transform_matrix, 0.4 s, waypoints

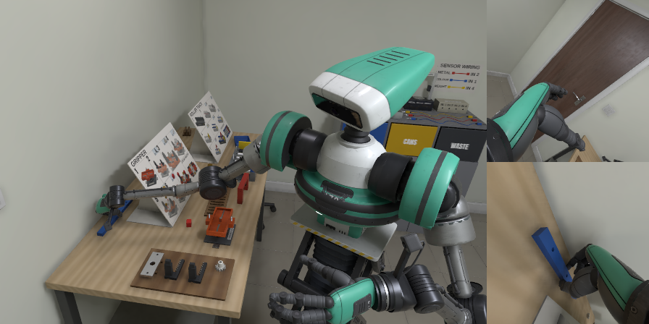R 295 -789 855, -57 -23 -79, 46 -88 -8, 12, tips 15 29 125, 14 69 126, 6 43 74, -10 40 66, -22 39 59. L 460 78 1226, 9 -99 -10, -100 -9 -2, 96, tips 15 12 123, 21 -106 124, 4 -106 125, -13 -107 122, -28 -104 102. Base. Camera 864 265 1686, -71 -53 -47, -61 79 3
right matrix: 0.675 0.464 -0.573 0.295 0.410 -0.882 -0.232 -0.789 -0.613 -0.078 -0.786 0.855; gripper: 0.012; thumb: 0.015 0.029 0.125; index: 0.014 0.069 0.126; middle: 0.006 0.043 0.074; ring: -0.010 0.040 0.066; little: -0.022 0.039 0.059
left matrix: -0.015 -0.996 0.089 0.460 -0.105 -0.087 -0.991 0.078 0.994 -0.024 -0.103 1.226; gripper: 0.096; thumb: 0.015 0.012 0.123; index: 0.021 -0.106 0.124; middle: 0.004 -0.106 0.125; ring: -0.013 -0.107 0.122; little: -0.028 -0.104 0.102
base: 0.000 0.000 0.000

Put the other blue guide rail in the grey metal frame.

right matrix: 0.673 0.466 -0.575 0.293 0.417 -0.881 -0.225 -0.788 -0.611 -0.088 -0.787 0.852; gripper: 0.000; thumb: 0.016 0.047 0.119; index: 0.018 0.048 0.119; middle: 0.006 0.043 0.070; ring: -0.010 0.040 0.062; little: -0.020 0.039 0.055
left matrix: -0.015 -0.996 0.090 0.460 -0.106 -0.088 -0.990 0.077 0.994 -0.025 -0.104 1.226
